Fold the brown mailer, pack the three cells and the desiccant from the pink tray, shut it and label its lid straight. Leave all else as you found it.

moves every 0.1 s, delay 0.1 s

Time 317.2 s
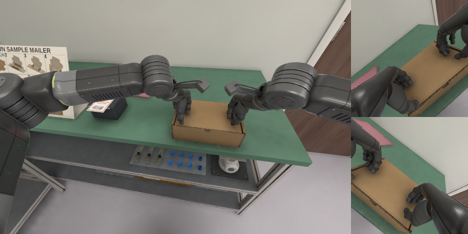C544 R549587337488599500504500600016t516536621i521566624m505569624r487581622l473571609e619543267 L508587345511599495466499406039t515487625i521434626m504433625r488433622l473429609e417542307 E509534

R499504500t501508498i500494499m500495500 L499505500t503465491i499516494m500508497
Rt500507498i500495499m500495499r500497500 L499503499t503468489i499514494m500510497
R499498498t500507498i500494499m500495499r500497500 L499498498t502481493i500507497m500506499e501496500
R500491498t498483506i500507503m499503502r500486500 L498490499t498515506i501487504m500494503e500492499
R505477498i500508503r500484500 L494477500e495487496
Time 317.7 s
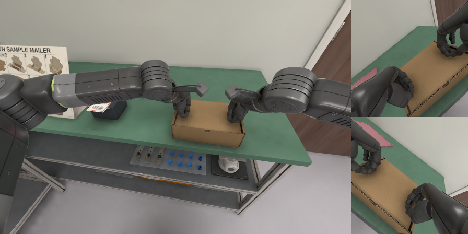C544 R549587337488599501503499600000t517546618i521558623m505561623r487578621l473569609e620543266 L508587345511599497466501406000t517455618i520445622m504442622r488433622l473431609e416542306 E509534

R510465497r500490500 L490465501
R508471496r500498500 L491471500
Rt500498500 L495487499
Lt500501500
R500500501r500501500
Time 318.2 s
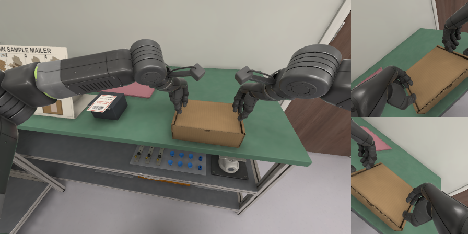C544 R552578336488599501503499600023t515528625i521566625m504566625r487566622l473569609e621540264 L505578345512599496466501406023t515472624i521434625m504434625r488433622l473431609e414537305 E509534

hold
hold
hold
L499498499
hold
hold
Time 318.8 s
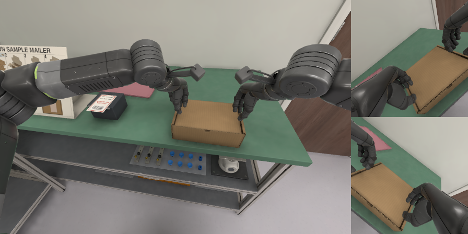C544 R552578336488599501503499600023t515528624i521566625m504566625r487567622l473569609e621540264 L505578345512599496466501406023t515472624i521434625m504434625r488433622l473431609e414537304 E509534

R502498502501494499500 L486497498504499500500
R505497504501487499500t500503500i500498500m500497500r500497500l500497500 L470495497507497499500t500503500i500498500m500497500r500498500l500498500
R509495508501478498500t500504499m500499499 L450492496512495499500
R510494509501473498500t501512497i500494499m500497499r500496500l500496500 L439490495514495499500t500502500m500498500
R512494511502469498500t500502500i500497500m500497500e503505497 L433490495516494499500e441508457
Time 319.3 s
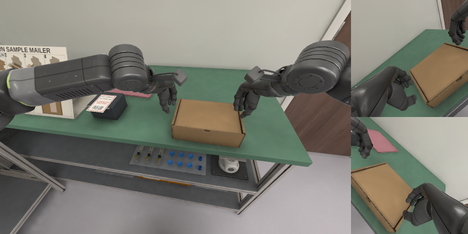C544 R554577338490599500483499599018t515531624i521564625m504565625r487564622l472566609e622541263 L492576345512599508470511405027t515474624i521432625m504432625r488431622l473430609e405538300 E509534

R512494511502469498500t501506499i500497499m500498500r500497500l500497500 L432492495516494499500
R513494512503468498500t499496502i500500501m500499501 L432495495516494499500
R512494511502469498500t500500501i500498500m500498500r500497500l500497500 L433498495515494499500t500502500i500498500m500498500r500498500l500498500
R513495511502468498500t500506498i500496499m500497499 L432500495515494499500
R512494511502468497500t500501500i500498500m500498500r500498500l500498500 L432502495516494499500m500499500
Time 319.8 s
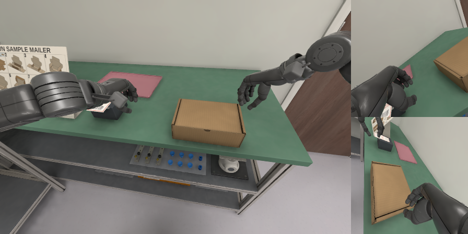C544 R561574344494600498437498578012t515534624i521560625m504561625r487560622l472562609e622544264 L460573344512593535480537409029t515475624i521431625m504431625r488430622l473428609e379545276 E509534

R513495511502468497500t500501500i500501500r500498500l500497500 L432503495516494499500
R512494511502469497500t501508498i500496499m500498500r500498500l500498500 L434504496516494499500
R512495510502471498500t500499501i500499500m500498500 L437504496515494499500
R511495509502473498500t500502500i500499500r500497500l500497500e476494522 L443503496514495499500e493509442
R510496507502479498500t501510496i500495498m501496498r500497500 L454503496511496499500
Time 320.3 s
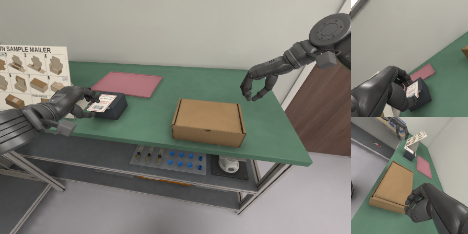C544 R566572350498600499409499541001t516541623i521556624m504559625r487557622l472559609e614546273 L431574343509582557488558419031t515476624i521430625m504430625r488429622l473427609e366553241 E509534

R507496505501484498500t500502501i500498501m500496500r500495500l500495500 L467501498508497499500
Rm500496500r500495500l500496500 L482501498504498500500
Rt499498502i500498501r500497500
Rt500502501i500495500m500496501
R502499499501500500500t501512496i500493498m500498499
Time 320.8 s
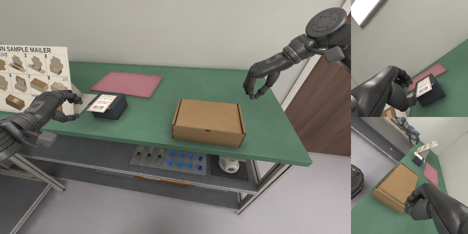C544 R569571352500600499402500519000t515541624i521555626m504554625r487551622l472553609e607544279 L416575343507574566492567426031t515476624i521430625m504430625r488429622l473427609e366555228 E509534

Rt503525489i499487494m501494497
Rt505535481i498481491m501491495
R500499499t505532482
Rt505529483
L502499500
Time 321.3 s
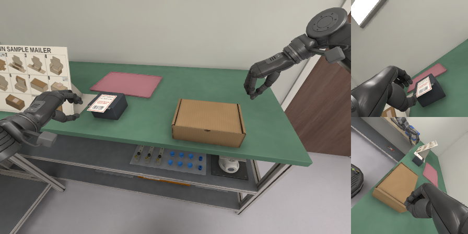C544 R569571352500600500402500519000t514549622i522554626m504551625r487551622l472553609e607544279 L416575343507574566492567426031t515476624i521430625m504430625r488429622l473427609e365555228 E509534

Rt505527484
hold
hold
L501507503502500500500
L501516506504500500500
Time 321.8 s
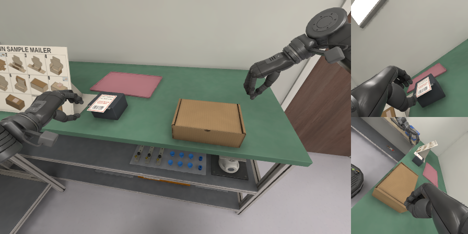C544 R569571352500600500402500519000t514550622i522553626m504551625r487551622l472553609e607544279 L417575343507574566492567426031t515476624i521430625m504430625r488429622l473427609e365555228 E509534

L502525510505501499500
L503528512506501499500
L504528517506501499500
L505524520505500500500
L505514524503500500500
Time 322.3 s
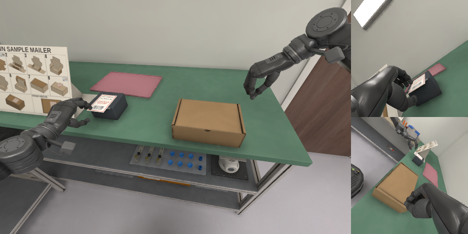C544 R569571352500600500402500519000t514550622i522553626m504551625r487551622l472553609e607544279 L417587349509569572492572432031t515476624i521430625m504430625r488429622l473427609e366557235 E509534

L506506524t500498500i500502500m500503500r500503500l500503500
L505500520t500495500i500504500m500505500r500506500l500505500
L504499514i500504500m500505500l500505500
L502498507t500496500i500504500m500505500r500505500l500505500
Lt500499500i500502500m499500500
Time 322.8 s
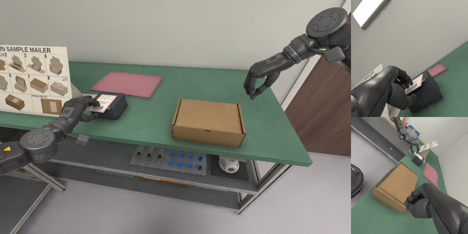C544 R569571352500600500402500519000t514550622i522553626m504551625r487551622l472553609e607544279 L419591360509567574492574433023t515472624i521434625m504435625r488435622l473432609e367554247 E509534

Lt501495499i500502499m500501499
Lt500499500i500501500m500502500r500503500l500502500
Lt500497500i500503500m500504500r500506500l500505500
Lt500498501m500504501
Lt500497500i500504500m500505500r500506500l500505500
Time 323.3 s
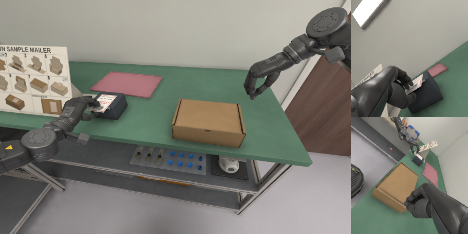C544 R569571352500600500402500519000t514550622i522553626m504551625r487551622l472553609e607544279 L419591360509567574492574433016t515469624i521437625m504439625r488441622l473438609e367554248 E509534

Lt500496500i500504500m500505500r500506500l500505500
Lt500495500i500504500m500506500r500506500l500505500
Li500504500m500501500l500505500
Lt500501500i500504500m500500499r500501499l500504500
Li500504501
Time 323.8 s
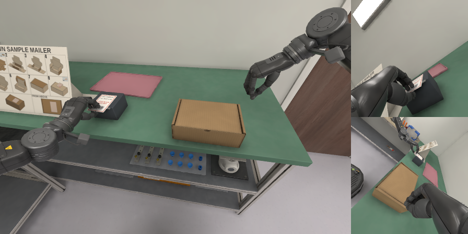C544 R569571352500600500402500519000t514550622i522553626m504551625r487551622l472553609e607544279 L419591360509567574492574434008t515465625i521443625m504443626r487447623l473445609e367554248 E509534

L500498498i500505500
L500496497t501490497i500503498m500503499r500502499
L499492493r500501500
L499486488t500490498
L497474479i499503499r501502499
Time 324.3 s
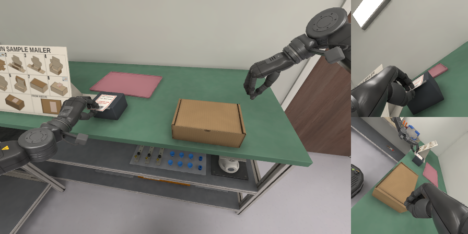C544 R569571352500600500402500519000t514550622i522553626m504551625r487551622l472553609e607544279 L419590359509567574492574433002t516462623i521445625m504444625r487447622l473447609e367554247 E509534

L496465472t500494499i499504499m500502500
L496472477t501494498
L499487489t501493498i500504499m500502500
Lt500503502i501499501m500501501r499500501
Lt500500502i500503501m500503501
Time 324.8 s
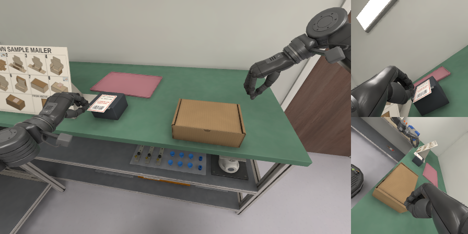C544 R569571352500600500402500519000t514550622i522553626m504551625r487551622l472553609e607544279 L418579351508567574492574433000t515456623i521446625m504447625r488449621l473447609e366557235 E509534

Lt501500500i500501500m501500500
L500502497t500500499i500500499m500499499r500499500l500499500
L500510495t500506499i500494499m500493500r500493500l499493501
L499518495t500504501i500497500m500496501r500495500l500494500
L500523498t500510501i500492501m500491501r500492500l500494500
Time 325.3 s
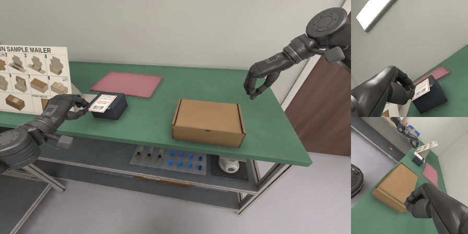C544 R569571352500600500402500519000t514550622i522553626m504551625r487551622l472553609e607544279 L417582350509567574492574433002t515461624i521444625m504444625r487445622l472443610e366557235 E509534

L501521503t500513500i500489500m500488500r501492499l499488500
L503516509t500513500i500488500m500488500r500487500l500488500
L504510514l500490500
L504505519m500497500
L504501519t500494500i500502500m500502500r500503500l500503500
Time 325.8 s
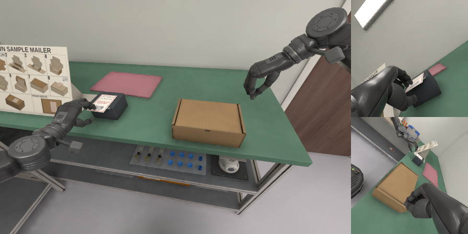C544 R569571352500600500402500519000t514550622i522553626m504551625r487551622l472553609e607544279 L418591354509567574492574433030t515476624i521431625m504431626r487431622l472429609e366556240 E509534

L504499517t501486498i500506499m500504499
L503498511t500496500i500505500m500505500
Lt501494498i500504499m500502499
Lt500504500i500500501m500501500
Lt500503500
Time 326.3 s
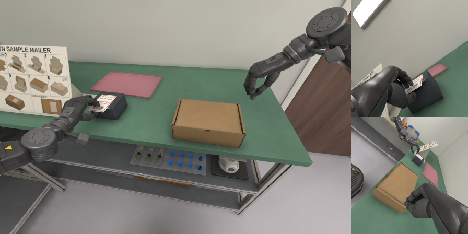C544 R569571352500600500402500519000t514550622i522553626m504551625r487551622l472553609e607544279 L419591360509567574492574433016t515467623i521436625m504435625r487435621l472432609e367554248 E509534

Lt499504501i500499500
Lt500501501i500503500m500502501r500502500l500503500
L501499500t500498500i500504499m500501500r500503500
L501499501t501489497i500508498m500503499r500506500l500506500
Lt500496500i500504500m500505500r500504500
L501499500i500503501r500505500l500506500
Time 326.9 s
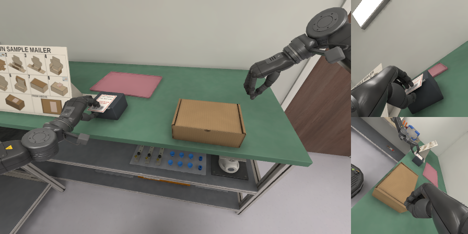C544 R569571352500600500402500519000t514550622i522553626m504551625r487551622l472553609e607544279 L419591360509567574492574433014t515467623i521440625m504437625r487438621l472436610e367554249 E509534

Lt499501502i500497501m500504501r500505500l500506500
Lt500498501m500505500r500505500l500506500
Lt500496500m500501500r500505500l500506500
Lt501493498i500504499m500503498r500503500l500502500
Lt501493497i500506499
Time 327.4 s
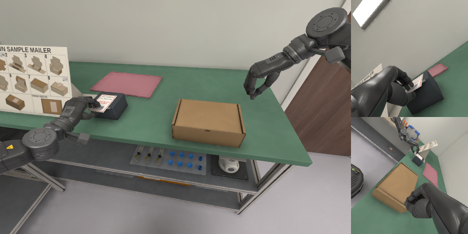C544 R569571352500600500402500519000t514550622i522553626m504551625r487551622l472553609e607544279 L419591361509567574492574434010t515465625i521439625m504441626r487445622l472445610e367554249 E509534

Lt501493497
Lt501493497i500503499m500503499
L500499499t501492498i500504499m500503499r500502499
L500498499t501492498
L500496499t501492498i499505499m500504499r501503499
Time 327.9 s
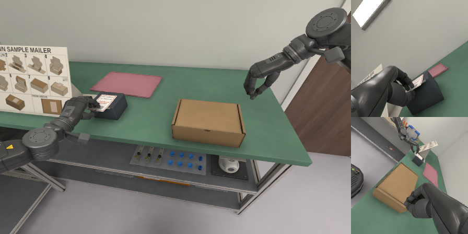C544 R569571352500600500402500519000t514550622i522553626m504551625r487551622l472553609e607544279 L419590361508567574492575434003t515461623i521444625m504442625r487445622l472445610e367554249 E509534

L501494499t501492497i499506497m500505498
L500493498t501491497i499507497m500505498r501504498l500501500
L500492496t501490497
L500492495t501489496i500506498
Lt501488496i500507498m501504499r500501500
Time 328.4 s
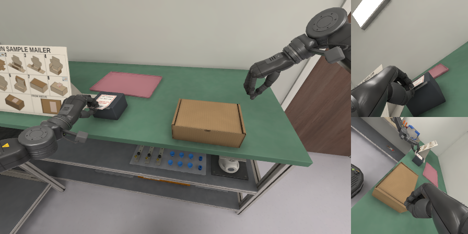C544 R569571352500600500402500519000t514550622i522553626m504551625r487551622l472553609e607544278 L419588360509567574492574433000t516458623i521446624m504445624r488447621l472446610e367554247 E509534

Lt501488495i500509497
Lt501487495m500504499
Lt501485494i499510496m500505498r500502499l500501500
L501497498t501484493i499510496
L500491494t501483492i499511496
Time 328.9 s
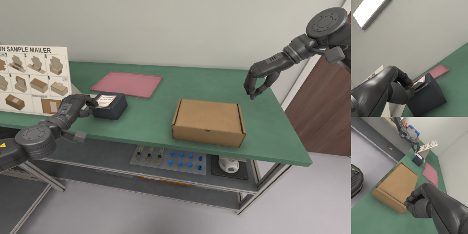C544 R569571352500600500402500519000t514550622i522553626m504551625r487551622l472553609e607544279 L419587360509567574492574433000t516457623i521446624m504446624r488447621l472447610e367554247 E509534

L499484489t501482492m500505498l500501500
L497477483t501481492i499512495
L497472479t501483493
L497470478t501484493
L498472480t501485493i499511495
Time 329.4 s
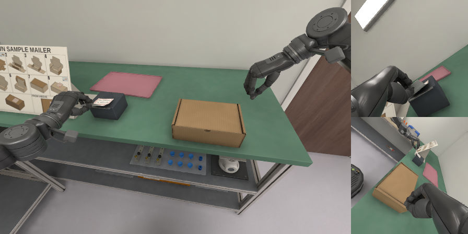C544 R569571352500600500402500519000t514550622i522553626m504551625r487551622l472553609e607544279 L418580354508567574492574433000t516456623i521446625m504446625r488449620l472448610e366556239 E509534

L499481487
L500491494
Lt500486494
hold
hold
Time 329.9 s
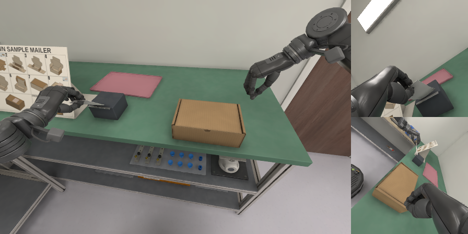C544 R569571352500600500402500519000t514550622i522553626m504551625r487551622l472553609e607544279 L417573349509567574492574433000t516456623i521446625m504446625r488449620l472448610e365557233 E509534

L506486497501500500500i499510496
L513475496502501500500
L532470495503502500500
L549476496503502499500
L562482498503502499500
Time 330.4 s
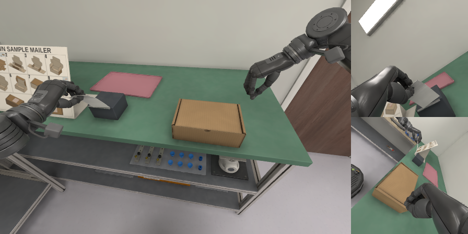C544 R569571352500600500402500519000t514550622i522553626m504551625r487551622l472553609e607544279 L422566348509566575492575435000t516456623i521446625m504446625r488449620l472448610e366556235 E509534

L564488499503502499500
R501499499 L565493499503502500500
L566495497504502500500e524482567
L565498497504502499500e530482567
L566500497504503499500
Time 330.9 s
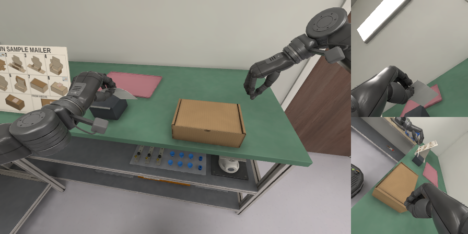C544 R569571352500600500402500519000t514550622i522553626m504551625r487551622l472553609e607544279 L449561348512562577491578438000t516456623i521446625m504446625r488449620l472448610e371549262 E509534

L565502497503503499500
L566502497503503500500e552494562
L565503497504502499500t500487494i499511495e560495558
L564503497504502499500e564498551
L565504496504502499500e565502544
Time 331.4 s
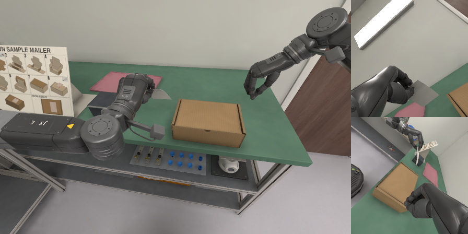C544 R569571352500600500402500519000t514550622i522553626m504551625r487551622l472553609e607544278 L484561347517557580489582444000t515456623i521446625m504446625r488449620l472448610e394544293 E509534

L565502496504503499500e566504536
L565502496504503499500e566505529
R500500498 L564504497503503500500e565507523
L561502497503502500500e562506516
R500499499 L555502497503502499500e554506511
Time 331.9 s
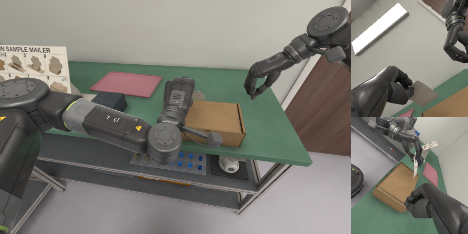C544 R569571352500600500402500519000t514550622i522553626m504551625r487551622l472553609e607544278 L515563346521552583488586450000t515457623i521447624m504447625r488449620l472448610e425546309 E509534

L543501497503502499500e541505506
L530502498502502499500e529505503
L515499499
hold
hold
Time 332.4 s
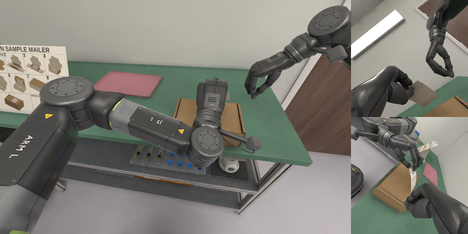C544 R569571352500600500402500519000t514550622i522553626m504551625r487551622l472553609e607544278 L534564346524549584488587453000t515457623i521447624m504447625r488449620l472448610e444547312 E509534

L498499499
hold
hold
hold
L497499499
hold
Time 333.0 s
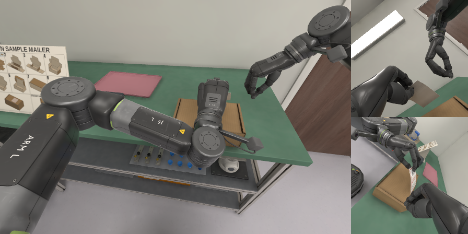C544 R569571352500600500402500519000t514550622i522553626m504551625r487551622l472553609e607544278 L535564346524549584488587453000t515457623i521447624m504447625r488449620l472448610e444548312 E509534

hold
hold
R491500501 L500502501500494503500
R483501503 L502504503499489506500
R476501504499499500500 L503506504499485508500
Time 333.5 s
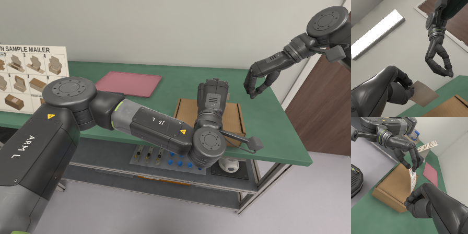C544 R567571352500600500402500519000t514550622i522553626m504551625r487551622l472553609e607544278 L534565346519549585488587452000t515457623i521447624m504447625r488449620l472448610e445548313 E509534

R478501504 L502506504499486507500
R485500502 L501504501500490505500
L499501500500496502500
hold
hold
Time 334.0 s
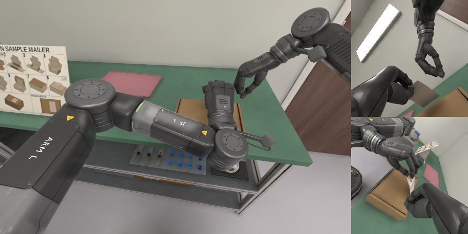C544 R561572353500600499402500518000t514550622i522553626m504551625r487551622l472553609e603544281 L534567347501551586488586450000t515457623i521447624m504447625r488449620l472448610e455549312 E509534

R498499499
hold
hold
R498499499 Lt500487495m501506497
hold
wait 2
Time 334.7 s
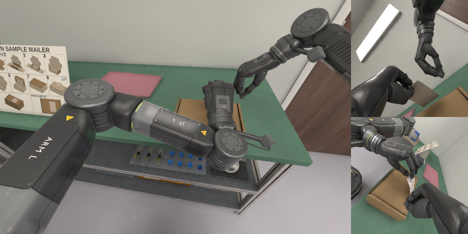C544 R560572354500600499402500518000t514550622i522553626m504551625r487551622l472553609e603544281 L534567348502551586488586449000t515457623i521447624m504447625r488449620l472448610e455549312 E509534

R493499500 L499502497
R487500502 L499505495e503501499
R479501504 L499508496e504502499
R475501505 L499508497
R472502505 L498510494
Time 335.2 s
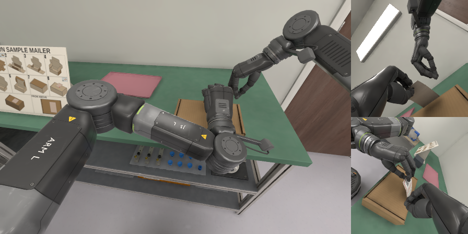C544 R556573355500600499402500518000t514550622i522553626m504551625r487551622l472553609e600545283 L534569347502551586488586450000t515457623i521447624m504447625r488449620l472448610e456550312 E509534

R472501506e483497510 L497510489
R472501505 L497513486
R472502505 L497515486
R474506504 L497516488
R476510503 L497516490
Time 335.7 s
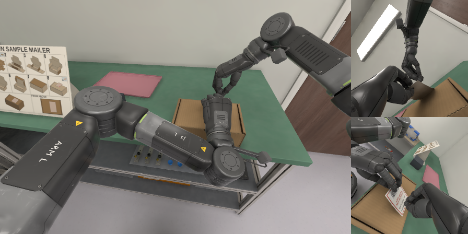C544 R542574358500600499402500518000t514550622i522553626m504551625r487551622l472553609e593544287 L534576342502551586488586450000t515457623i521447624m504447625r488449620l472448610e457553312 E509534

R484517501 L497516491e504508499
R490521498 L498514493
R496520497 L499509495
R499515497
R500511497
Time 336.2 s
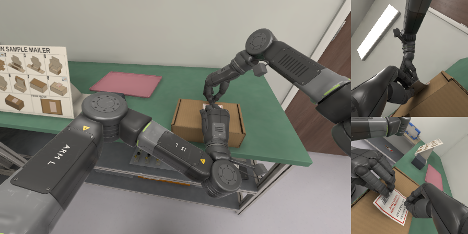C544 R536583358500600499402500518000t514550622i522553626m504551625r487551622l472553609e591549288 L533583339502551586488586450000t515457623i521447624m504447625r488449620l472448610e458558312 E509534

R499511497
R499510498
R499508499
Ri497481491
R500506499500500499500
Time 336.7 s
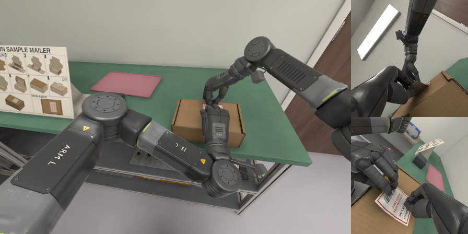C544 R536587358499600500402499518000t514550622i522552626m504551625r487551622l472553609e592551288 L533583339502551586488586450000t515457623i521447624m504447625r488449620l472448610e459558312 E509534

R500503498
R499499495e503496499
R498499487
R496499480
R497501481 Lt501487495
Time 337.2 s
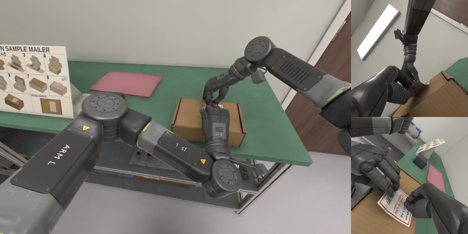C544 R536586356500600500402500518000t514550622i523552625m504552625r487551622l472553609e594550287 L533583339502551586488585449000t515457623i521447624m505447625r488449620l472448610e459558312 E509534

R497505488
R499508494
R499509497
hold
hold
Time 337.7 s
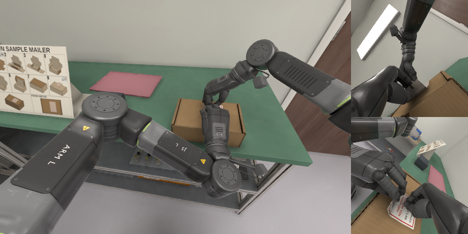C544 R535586352499600500402499518000t514550622i523551625m504552625r487551622l472553609e598551285 L533583339502551586488585449000t515458623i521447624m505446625r488449620l472448610e459558312 E509534

hold
Lt501493497i499505498m500504498
Lt500501500i500501500m500501500
R500508498 Li500499500m500499500r500499500l500499500
Lt500501500i500498500m500498500r500498500l500498500
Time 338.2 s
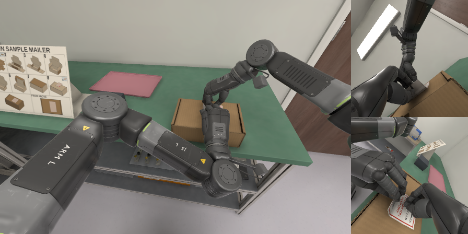C544 R535587352499600500402499518000t514550622i523551625m504552625r487551622l472553609e598551285 L533583339502551586488585449000t516460623i521446625m504446625r488449620l472448610e459558312 E509534

Lt499501500i500498500m500497500r500497500l500497500
Lt499502500i500498500m500497500r500497500l500496500
Lt499503500i500497500m500497500r500497500
Ri497484492 Lt499503500l500498500
Lt499504500i500499500l500499500
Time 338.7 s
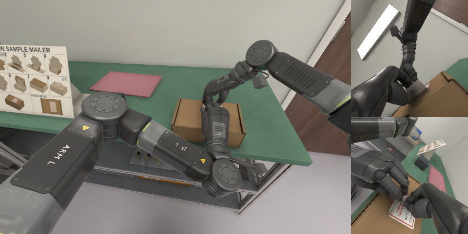C544 R535587352499600500402499518000t514550622i523550625m504552625r487551622l472553609e598551285 L533583339502551586488586450004t516461623i521442625m504442625r488444621l473443610e458558312 E509534

Li500501500
L500500499501500507500t499501500m500499500r500499500l500499500
Ri499483492 L501500497503500519500t500499500m500500499l500499500
L501501493505500529500i500503499e514479498
L501501490506500533500e517476497
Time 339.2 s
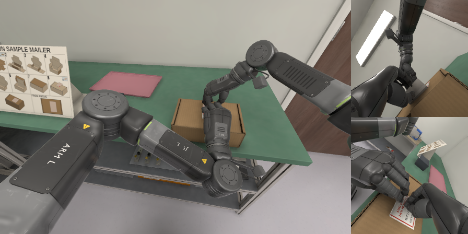C544 R535587352499600500402499518000t513550622i521551625m504552625r487551622l472553609e598552285 L533583339494548587476584452010t515464623i522440626m504439626r488442621l473442610e460556312 E509534

L500501483505500527500i500505498e509498498
L500498474502501515500i500509497e492546499
L495491471500501502500e482576495
L490483473499500492500t500502500i500498500r500498500l500494500e483582488
L491481480499499489500i499496501l500495500e492557487
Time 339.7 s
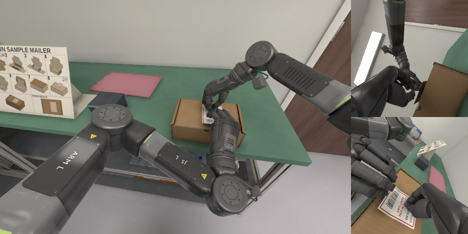C544 R535587352499600500402499518000t513550622i520551625m504552625r487551622l472553609e598552286 L533582330482541589452575455006t515464623i522445623m504440625r488442621l473442610e460566311 E509534

L494488489t500503501i499495502r500498501e498531491
hold
hold
Lm500499500
hold
hold
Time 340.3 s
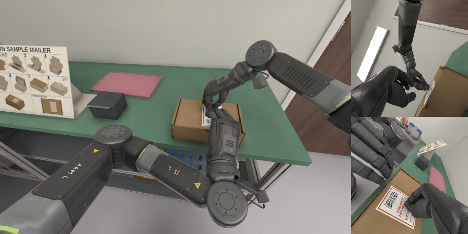C544 R535587352499600500402499518000t513550622i520551625m504552625r487551622l472553609e598552286 L531577325485543589460579454013t515467624i521440625m504439625r487439622l473437610e458580308 E509534

L500499500r500499500
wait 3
R500507500500502499500
R500507500500503499500
R501507501500504499500
R501507501499504499500
R501507501499504499500
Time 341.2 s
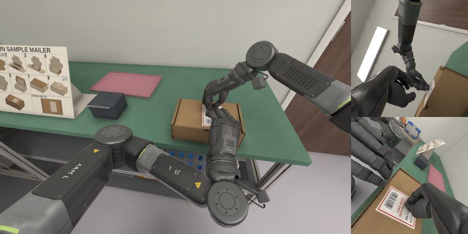C544 R535587352499600500402499521000t513550622i520551625m504552625r487551622l472553609e599552285 L531577325485543589460579454013t515467624i521440625m504439625r487439622l473437610e458580308 E509534

R501507501499503499500
R501507501500502499500
hold
hold
hold
